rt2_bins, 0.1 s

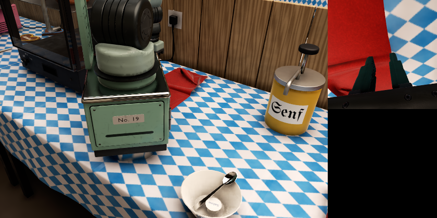R 101 352 74, 0 0 -100, -71 71 0, 28. Camera -2 -694 573, 12 82 -55, 99 -14 0

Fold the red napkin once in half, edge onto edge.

0 128 128 128 128 128 128 179
